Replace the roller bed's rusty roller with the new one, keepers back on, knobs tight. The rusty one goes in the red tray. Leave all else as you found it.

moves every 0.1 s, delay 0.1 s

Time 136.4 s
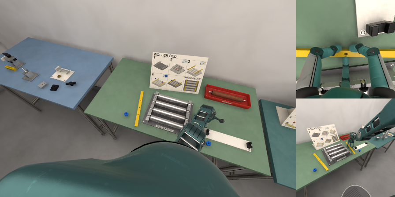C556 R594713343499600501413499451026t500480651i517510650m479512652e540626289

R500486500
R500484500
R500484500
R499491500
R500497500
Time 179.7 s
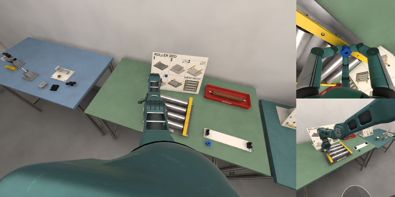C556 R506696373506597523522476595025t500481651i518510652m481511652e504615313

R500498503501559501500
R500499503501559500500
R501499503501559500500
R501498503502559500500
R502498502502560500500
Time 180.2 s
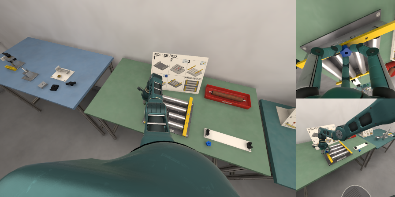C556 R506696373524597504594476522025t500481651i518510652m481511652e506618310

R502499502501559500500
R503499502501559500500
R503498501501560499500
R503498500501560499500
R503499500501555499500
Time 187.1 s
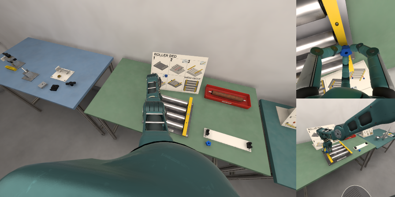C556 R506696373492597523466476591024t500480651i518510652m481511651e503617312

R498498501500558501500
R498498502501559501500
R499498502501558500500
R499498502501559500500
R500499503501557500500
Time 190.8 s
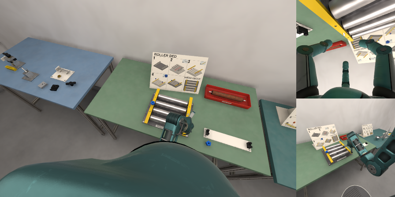C556 R560680332542564564455453576076t500454652i540523653m460523652e504649249

R541522469469477473500
R538523472465477483500
R534520476465478496500
R528516481467481508500
R525515485469481517500
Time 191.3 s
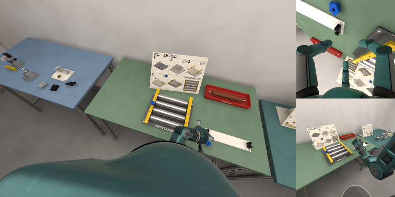C556 R581691316543579544417516553076t500454652i540523653m460523652e503649247

R525516486471479524500
R527517484475477527500
R527516483481475528500
R522512486488480522500
R514507490494487512500
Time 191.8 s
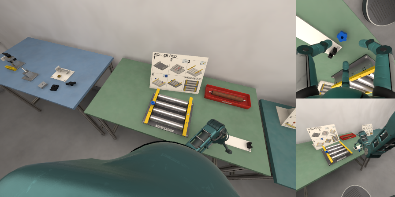C556 R593700306491599506401491509076t500454652i540523653m460523652e528642265

R505504494498493505500
hold
hold
R500500500
R501500500500500500500
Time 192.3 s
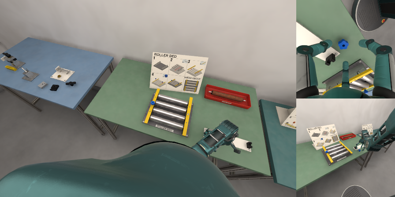C556 R597702304479598499402479497076t500454652i540523653m460523652e537638268

hold
R501502500t500504500i496498500m504498500
R500507500t500510500i491495500m509495500
R500511500t500512500i489494500m510494500
R500512500t500512500i489494500m510494500
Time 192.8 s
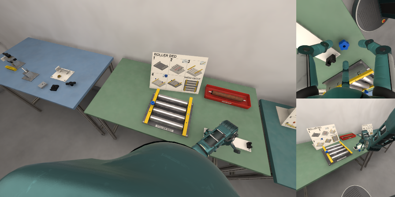C556 R597704304479598499402479497069t500457652i537521653m462522652e537638268

R500513501t500512500i489494500m510494500
R500513501t500512500i489494500m510494500
R500510500t500512500i489494500m510494500
R500505500500500500500i495497499m510494500
Rt500505500i495497499m504498500
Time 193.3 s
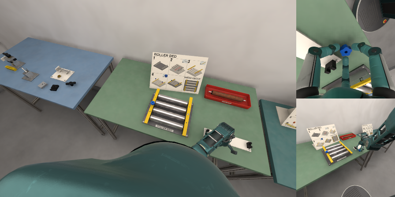C556 R597710304479598499402479497033t500476652i521512653m477513652e537638268

Rt500504498i493496497m505497497
R500498500t500518491i476486486m522487487
R500492500t500529482i464479472m535480473
R500486500t500532479i461477467m539478468
R500484500t500532478i460477465m540477466
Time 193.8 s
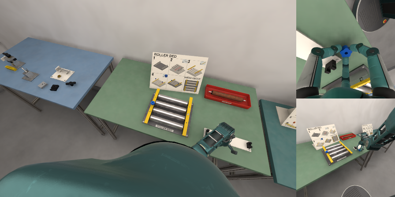C556 R597709304479598499402479497025t500480652i518510652m480511652e537638268

R500486500t500532479i459476464m540477466
Ri459476463
R500498500m541477465
hold
hold
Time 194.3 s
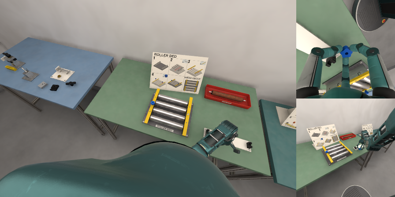C556 R597704304479598499402479497024t500482651i518510652m481511651e537638268

R494495509501496497500
R487488520502491494500
R480482531503485492500
R476479539503481492500
R475480544502479495500
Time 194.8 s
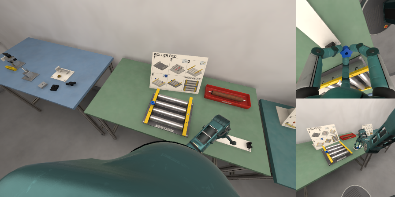C556 R591698314489599500403489480024t500482651i518510652m481511651e531640268

R474481546500479499500
R475483547498478502500
R475487547497478503500
R474491547496478504500
R474494545495479505500
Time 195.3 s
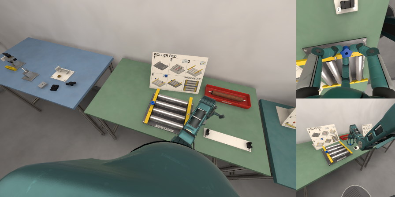C556 R577689339490599493419488443024t500482651i518510652m481511651e529637279

R480502534496484504500
R488510521498490502500t500531480i458477463m541478465
R495509509i458477463m541478465
Ri458477463m541478465
R500500499i458477463m541478465
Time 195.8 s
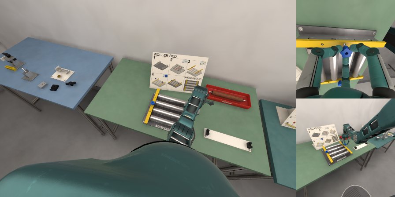C556 R570691352488598485433481428024t500482651i518510652m481511651e531629292

Ri458477463m541478465
R500501500500500500500i458477463m541478465
R500503500i458477463m541478465
R500506500i458477463m542478465
R500507499500500499500i458477463m542478465
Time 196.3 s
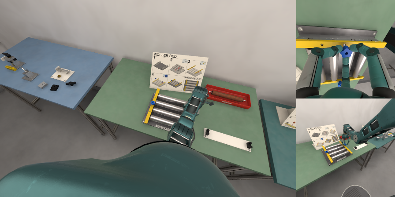C556 R570692352488598485433481428024t500482651i518510652m481511651e531629292

R500506500i458477463m542478465
R499506500i458478463m542478465
R500505500i458478463m542478465
R500503499500505500500i458478463m542479465
R500502499500514500500i457478463m542479465
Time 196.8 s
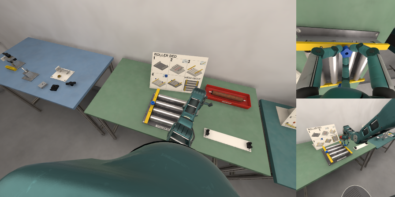C556 R570695352489598485432481429024t500482651i518510652m481511651e530629292

R501502498499533501500i458478463m542479465
R501502497499550501500i457478463m542479465
R500502497499558500500i457478463m542479465
R499502497500559500500i457478463m542479465
R499502497501559501500i457478463m542479465
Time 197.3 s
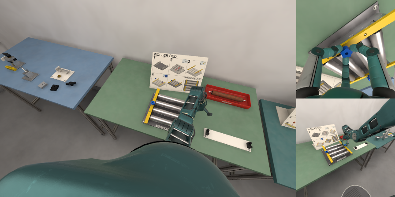C556 R570695352481598498402481497024t500482651i518510652m481511651e531627295

R498502497501560501500i457478463m542479465
R498502498500560501500i457478463m542479465
R497502499500559501500i457478463m542479465
R497502499500559501500i457478463m542479465
R497502500500560501500i457478463m542479465
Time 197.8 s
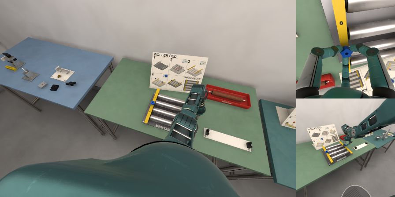C556 R569695351491598519454479586024t500482651i518510652m481511651e534622300

R497502501500560501500t500530481i457478463m542479465
R498502501500559501500i457478463m542479465
R498501502500560501500i457478463m542479465
R498502502501560501500i457478463m542479465
R499502503501559501500i457478462m543479464
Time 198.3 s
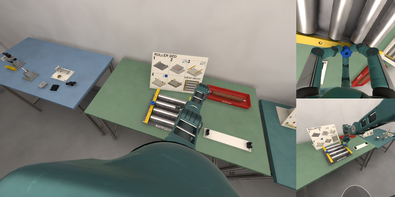C556 R569695351513598516558479579024t500482651i518510652m481511651e537617302

R500502503501559501500i457478462m543479464
R501502503501560500500i457478462m543479464
R501502503501560500500i457478462m543479464
R502502503501560500500i457478462m543479464
R502502502501559500500i457478462m543479464
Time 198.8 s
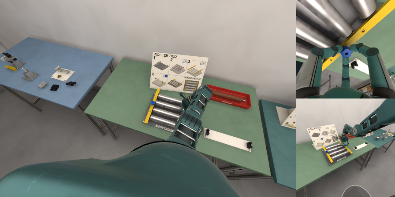C556 R568695352521598496596479482024t500482651i518510652m481511651e538620298

R503502501501559500500i457478462m543479464
R503502501501560500500i457478462m543479464
R503502500500560500500i457478462m543479464
R503502499500559499500i457479462m543479464
R503502499500559499500i457478462m543480464
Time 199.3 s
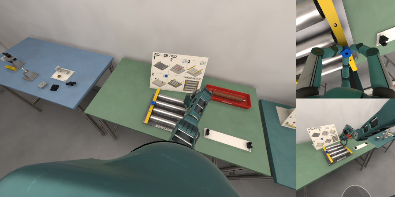C556 R569695352504598479526479406024t500482651i518510652m481511651e535626294

R503501498500555499500i457479462m543480464
R502501499500534499500i457479462m543479464
R501501499500513499500i457479462m543480464
R500501499t500529482i457479462m543480464
Ri457479462m543480464
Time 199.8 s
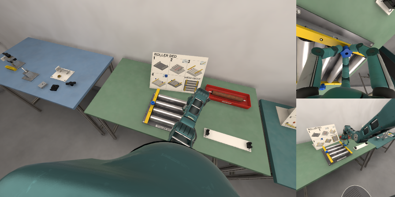C556 R570695352492598481463480409024t500482651i518510652m481511651e532629292

Rt500523487i464482474m535483475
R500500499t500508497i486493494m514494494
R499498498500498500500t500499500i500500501m500500501
R499498498500494500500t500499500i501500500m499500500
R499499499499487501500t500499499i501501499m499501499
R498499499499469500500t500499499i501501499m499501499
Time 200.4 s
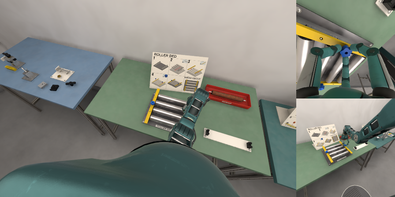C556 R569695352493598481467480408029t500479652i519511653m479512653e531629291

R498498499500451500500t500495499i506503499m496503499
R498498499500443500500t500491500i508505500m492504500
R499498499500441500500t500490501m494503501
R500498500500440500500t500493501
R500499500500441501500t500498501
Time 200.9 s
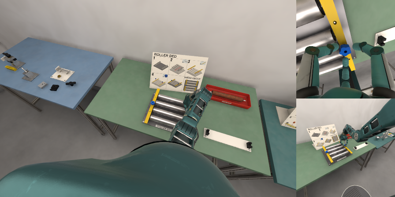C556 R569694351511598482549479416045t500469651i526515652m473516652e534627293

R500500500500441501500
R500500499500441500500
R500500499500441500500
R500499499500442500500
R500499499499441500500
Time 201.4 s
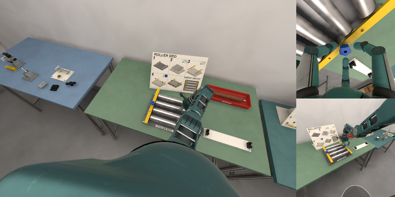C556 R569694351521598502597479508048t500467652i528516652m472516652e538621298

R500500499499441500500
R501500500500441500500
R501500500500441500500
R500499500500441500500
R500500500500441499500
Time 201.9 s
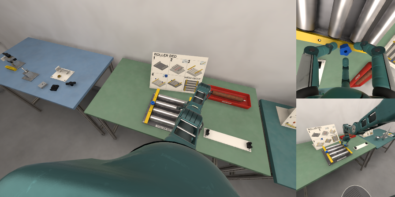C556 R569694351507598520536479591048t500467652i528516652m472516652e537617302

R501500500500441499500
R501500500499441499500
R500500501499441499500
R500500501500441500500
R501500501500442500500
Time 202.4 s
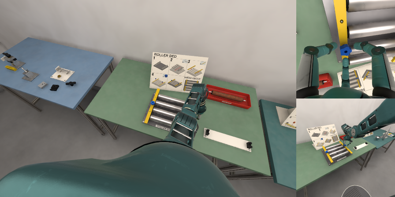C556 R569694352485598515433479571048t500467652i528516652m472516652e533622299

R501500501501442499500
R500501501501441499500
R499502500500441500500
R499502501500441500500
R500502501501445500500
